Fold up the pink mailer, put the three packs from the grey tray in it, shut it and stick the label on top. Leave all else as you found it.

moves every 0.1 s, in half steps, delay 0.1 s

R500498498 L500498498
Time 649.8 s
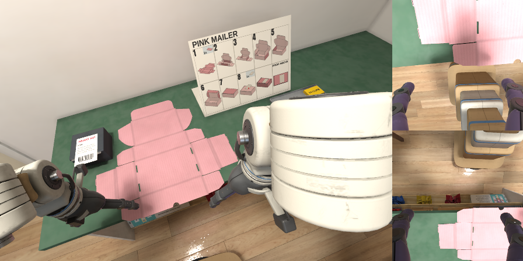C556 R517601276500600500404500473126t500426646i500574647e567530256 L430622269500600500596500527126t500575646i500426647e401539223

R500494498 L500494498
R500484496e496488500 L500484496e500492502
R500472496e496474500 L500472496e500482504
R500462496e496464500 L500462496e502472504
R500454496e496460498 L500454498e504464502
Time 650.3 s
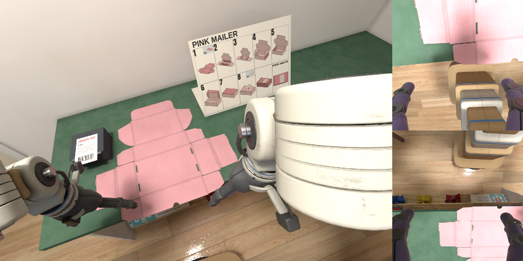C556 R517597276500600500404500473126t500426646i500574647e567527256 L430617269500600500596500527126t500575646i500426647e401537223

R500446496e494456495 L500446498e506460499
R500446498e494454495 L500446496e506460499
R500454498e496460498 L500456496e504464502
R500458498e496462500 L500458498e504464502
R500458498e496462500 L500458498e506464501
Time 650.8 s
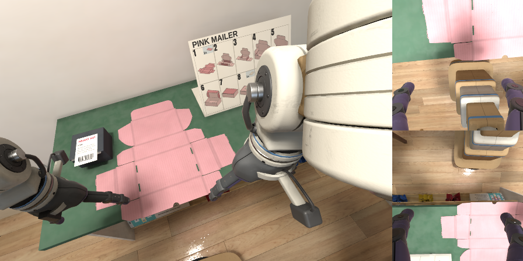C556 R517583276500600499404500473126t500426646i500574647e566512254 L430603269500600500596500527126t500575646i500426647e402523222

R500458496e496460498 L500458498e504464502
R500456496e496458498 L500456496e504462502
R500458496e496462500 L500458496e504464502
R500458498e494462501 L500458498e504466502
R500458498e494462501 L500460498e504466504
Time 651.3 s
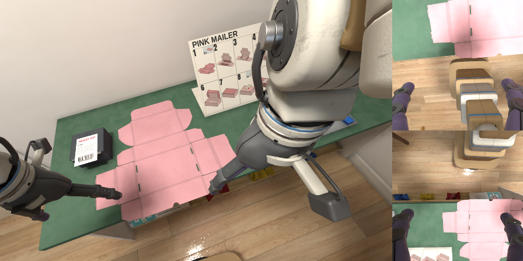C556 R517573276500600499404500473126t500426646i500574647e566503254 L430593269500600500596500527126t500575646i500426647e402514222

R500460498e496462502 L502460496e502466504
R500458496e496460502 L500456496e502464504
R500456496e496460500 L500456496e502462502
R500460496e496462502 L500462496e502466504
R500466498e497464506 L500468498e501470506
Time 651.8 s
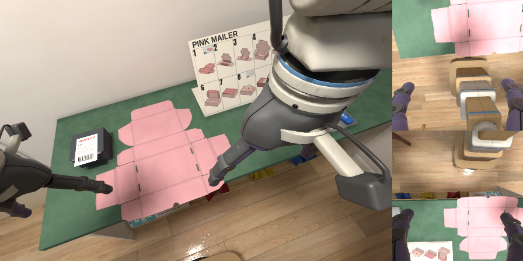C556 R517561276500600500404500473126t500426646i500574647e566492253 L430582269500600500596500527126t500575646i500426647e402504222

R500478498e497476506 L500478498e501480506
Le500496504
L500496496
hold
hold
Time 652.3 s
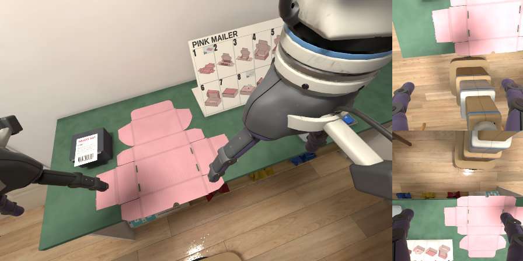C556 R517558276500600499404500473126t500426646i500574647e566487254 L430578269500600500596500527126t500575646i500426647e402500223

hold
hold
B505496501
B514490504
B523484507
B529479508
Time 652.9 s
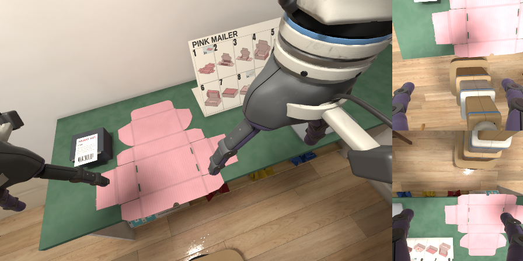C556 R518558282500600500404500472126t500426646i500574647e567487262 L431578274500600500596500528126t500575646i500426647e404500229

B532477509
B533477509
B529480508
B523484506
B514490504
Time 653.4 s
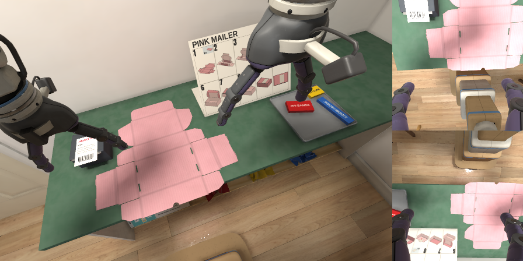C556 R521558302500600499405500469126t500426646i500574647e571487279 L435578291499600500595501531126t500575646i500426647e408499242

hold
hold
hold
hold
hold
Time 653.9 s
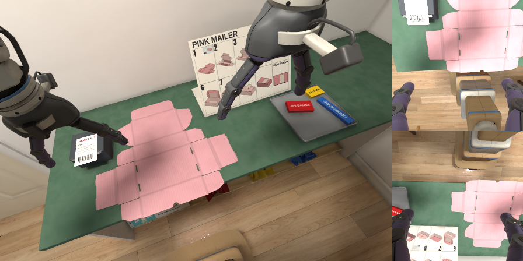C556 R521558303500600500405500468126t500426646i500574647e572487284 L435578292500600500595500531126t500575646i500426647e409499246

hold
hold
R499496494
hold
hold
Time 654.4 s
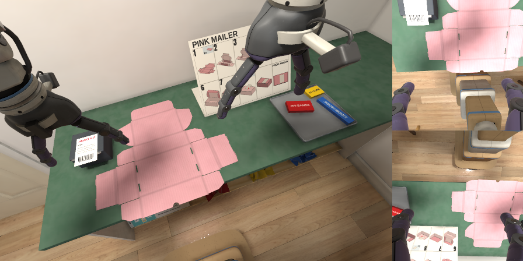C556 R521558304500600500405500468126t500426646i500574647e572487284 L435578293500600500595500531126t500575646i500426647e409499246

hold
hold
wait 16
R483532508504462500500t500505500i500495500e482494496 L513524487504480496500t500491500i500510500e482512500
R465568517506422499500e464498501 L524552478505458490500t500488500i500512500e464524499
R457578518508408499500 L528562473507450485500t500489500i500511500e458536502
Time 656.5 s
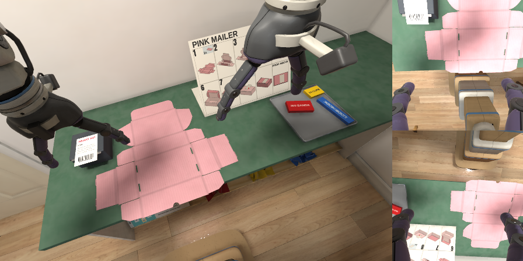C556 R520561305500600501409501458126t500427646i500573647e570486284 L436580292501600501593499537126t500573646i500428647e407500245

R454578520508408499500t500503501i500496501 L532564475507450485500t500492500i500511500
R456578520508410499500t500512503i500482504 L532562475507452487500t500493500i500511500
R458582520508406499500t500503501i500494502 L532564473507450487500t500494500i500511500
R458578520510408497500t500510502i500483502 L532560475507450485500t500494500i500511500
R456576522510408495500t500494498i500509497 L532560477507450485500t500494499i500511497
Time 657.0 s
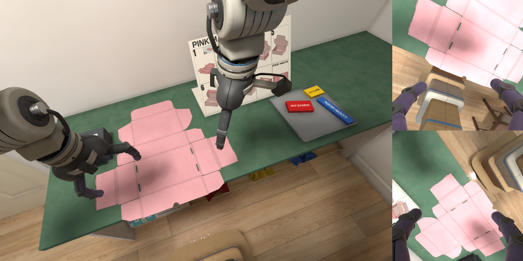C556 R508584311499600506474506404104t500438648i500558650e558493289 L445599286510599510565486575094t500557646i500447647e398513247

R456578524512408495500 L532564475507450487500t500493499i500511493
R458582524512408495500e452564522 L532566477507450487500t500492500i500512488
R462582519511410493500e462576525 L532564479507452487500t500492498i500505493
R463584517511406493500e460580522 L534564479507452485500t500492495i500504493
R462580519511408491500e457574512 L532560477507450487500t500492492i500503495
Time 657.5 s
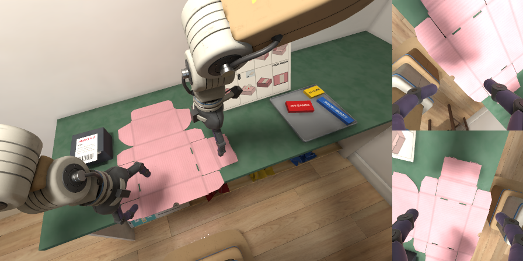C556 R496606318497599513557513419118t500432646i500566647e544508295 L454617280515596522521475595065t500546646i500464637e396529250

R458580524513408489500e452578504 L532560475507450487500t500492490i500503495
R460578524515410487500e452582498 L532560475509452487500t500496494
R460580524515408487500e453588492 L530556475507454487500t500497496
R458580522515408487500e459594490 L519534484505470492500t500499498
R462574519513414489500e469592485 L505510494502490498500t500497496
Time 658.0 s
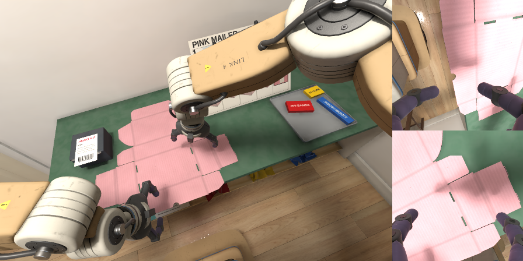C556 R485628325495598520599507492119t500432646i500567647e532529295 L462634275514593534474470592052t500536635i500467632e404546254

R479544510509448493500e481562490 Lt500498501i500503499
R494516503506480497500e492528495 Lt500496502i500508498
Re498506498 Lt500500499i500500501
Lt500500497i500498501
hold
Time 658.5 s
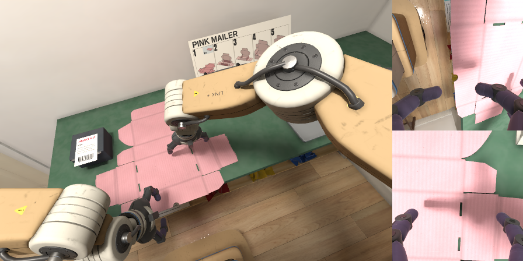C556 R480639328492597523594500533119t500432646i500567647e527541293 L463636274513592536470470590044t500532634i500472630e405548254

hold
hold
R502496496 L502496498i500499500
R504494496
hold
L502496498
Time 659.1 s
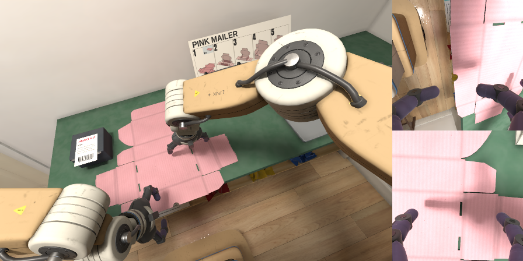C556 R480639328492597523594500533119t500432646i500567647e528541294 L463636274514592536470470590049t500533631i500467632e405548254

R502498496
hold
R502512496
R504540496e497548492
R504550496500500502500e497552490
R506540497e495538490
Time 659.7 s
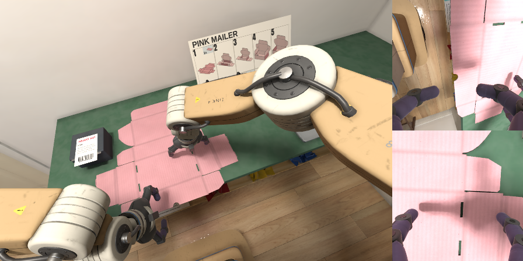C556 R480645327492597523595500533119t500432646i500567647e528545293 L463636274514592536470470590049t500533631i500467632e405547254

R511522491e506526499 L502504498
R522508480e525514514 L504518498
R530506471 L506528499
R531504469t500502500 L506530499
R528504473 L506530497
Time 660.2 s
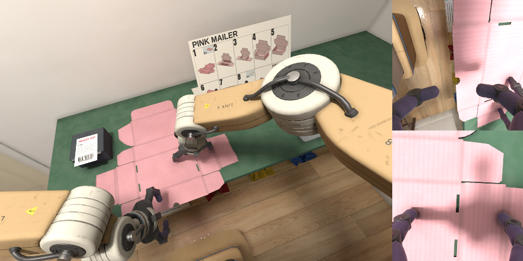C556 R484649324491597524594500533121t500430646i500567646e532550295 L463640274513592536470470590049t500533631i500467632e405551253

Rt500503500 L506530497
Rt500503501 L504522498
L502508498
Rt500504501 L500500498
Rt500504501
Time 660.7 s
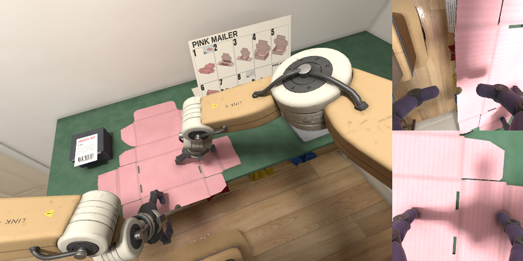C556 R486649322491597524594501533120t500431646i500568646e536549296 L464646274513592536470470590049t500533631i500467632e406556252

hold
R502498498500502498500 L498506502
R492488505500504498500i500499501 L489522511
R485486513496504498500t500504502 L483532516502502502500e489510493
R484492521490502495500t500500501 L481534518
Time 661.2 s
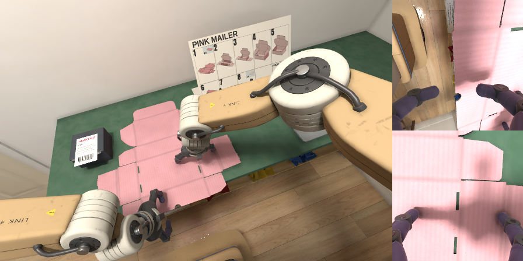C556 R485648323492597523595501531117t500434646i500568647e534549296 L462650276513592536470469590049t500533631i500467632e405557251

R492504519488502495500t500498500 L486526519500502500500
R497514508i500500499 L488510521
R502514502 L490498525
Rt500499499 L492498529
R504512500 L494498523
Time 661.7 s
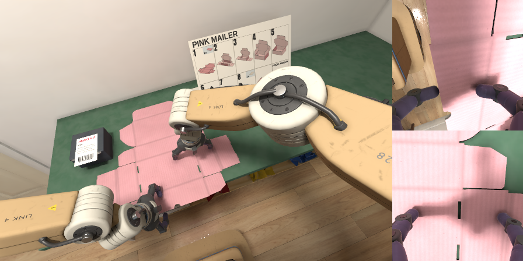C556 R483649326494598517595501530120t500432646i500568646e527551291 L459654282513592536471469591049t500532631i500467632e403559250

Ri500498501 L497498510t500502501
L498488504
Ri500498502 L499472508498500498500
Rt500500501 L497460512t500500501
Ri500497502 L496450518498500498500t500499500
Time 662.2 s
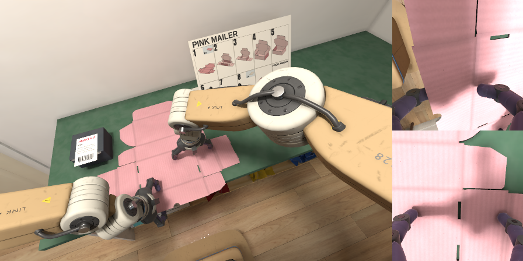C556 R483649326495598517595500530121t500432645i500569646e527551291 L457651286514593535471470591053t500534631i500465632e403556251

L492448527496500498500i500504499
L489448539i500506498
Ri500496502 L486456551496500500500i500508497
L485468562496500498500i500510497
Rt500502501 L487484559496498498500i500511497
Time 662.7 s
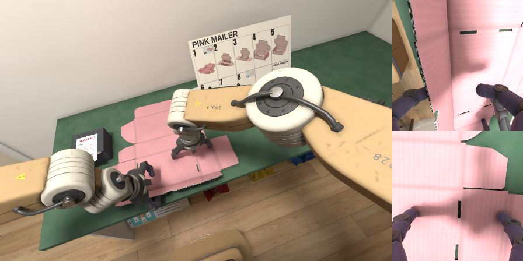C556 R482649327495598517596500529122t500430646i500569646e526551291 L454640297515594532471474592054t500533631i500462632e401547252

Rt500503501 L485498558496498498500
L487512553i500510498
Rt500507502i500492502 L488522545498500500500
Rt500511502i500486503 L489526535i500508499
Rt500514503i500481504 L492526527500500500500
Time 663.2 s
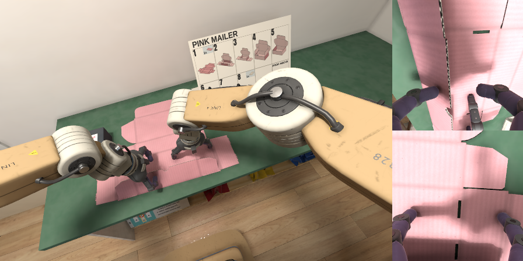C556 R483649327495598517596500529122t500430646i500568647e526551291 L450643308516595528471477593049t500533631i500467630e406548254

L494526521
Rt500510502i500484503 L494530519i500505503
Rt500507502i500487503 L493528515502498502500i500503505
Rt500505501i500490502 L493524511i500501508
Rt500502501i500492502 Li500498511
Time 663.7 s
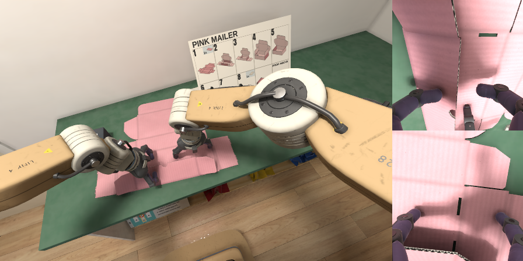C556 R483648327494598518596500529114t500436647i500566647e527551291 L450647312517595526470479593044t500533631i500473623e411552255

Rt500501500i500495501 Li500497512
Rt500499500i500496501 Li500495514
Ri500497501 Li500494515
Ri500498501 Li500492516
Rt500498500i500499501 L495514508504504502500i500491516
Ri500499500 L497500510504510502500
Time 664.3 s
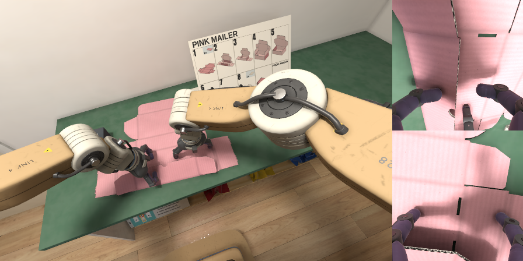C556 R483648327494598518595500530115t500435647i500566647e527552291 L450646312517595526470479593045t500533631i500472625e411552255

Ri500499500 L497492514504514502500i500492512
L498490520504512500500i500493509
L498498522504508500500i500496505
L498512520i500500502
L499526516i500506500
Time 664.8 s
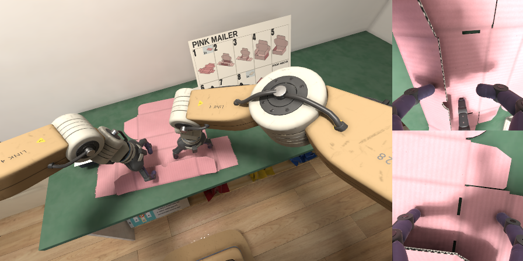C556 R483648327494598517595501530115t500435647i500567646e527551291 L449642315519595524479480596058t500533631i500459638e412549256

Ri500499501 L499538514i500510500
L497540512i500514501
Rt500498499 Li500516503
Li500518504
Li500519504
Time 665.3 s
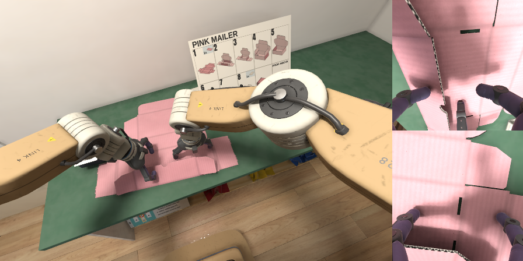C556 R483648327494598518595501530116t500434647i500567647e527552291 L449644316521595522480482596060t500533631i500456630e416551257

L495524512i500519504
Li500521505
Li500522504
L493516509i500523505
L492504501512500503500i500524504
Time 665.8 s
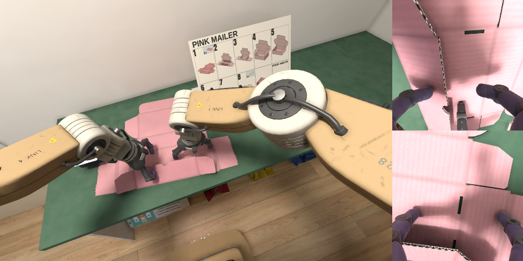C556 R483649327494598518595500530118t500433646i500568646e526552291 L449645316520595522480482596057t500533631i500460630e416551256

L491494491i500524503
L492484483512500503500i500522500e455478490
L495480470510500503500i500519497e455476488
L508480453508502501500
L513486441506502501500i500503498
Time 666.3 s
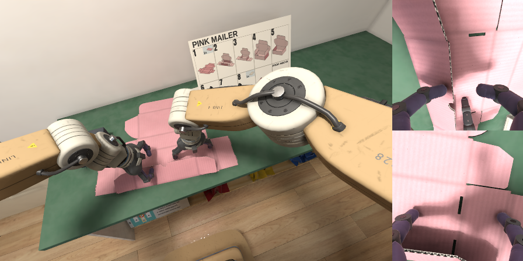C556 R483649327494598517595500530118t500433646i500568646e527551291 L448641310519594528480476595035t500533631i500482634e404546254

L508498435506502501500i500497499
L491486439i500492499
L461452449504502502500i500488500
L440440455507516511500i500487500
L436458457508542525500i500490500
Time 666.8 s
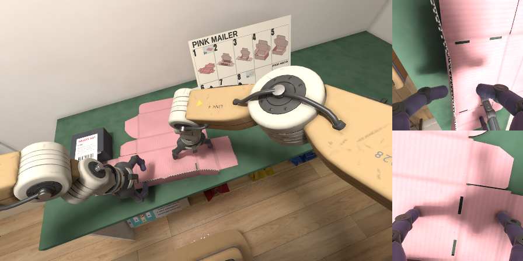C556 R483649327494598517595500530118t500434646i500568646e527551291 L445635296518593533481470594039t500533631i500478632e392542248

L440478461509560537500
L447492464510570543500i500497500e487466491
L451502466510572545500e494474495
L453506466510572545500i500499500e487490489
L455506466510570543500e476506480
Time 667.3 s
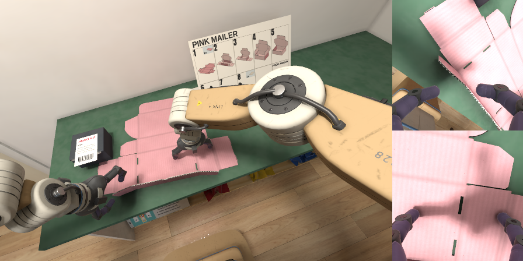C556 R483649327494598517595500531118t500434646i500569646e527551292 L428630286505593536543465583049t500533631i500468632e385532242

L455506468510570543500e467522469
L455508466510570545500e462532461
L453506466510572545500e453534446
L466502475507554536500
L485500487504526518500
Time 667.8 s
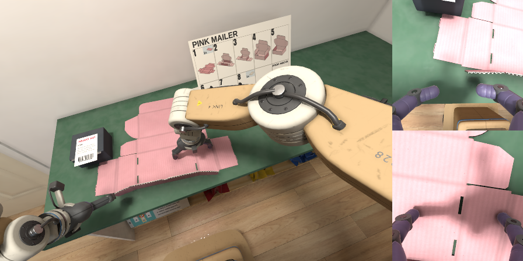C556 R483649327494598517595500531118t500434646i500569646e527551291 L415632277495589546595490531049t500533631i500467632e375537232

hold
hold
hold
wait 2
L504498500
hold
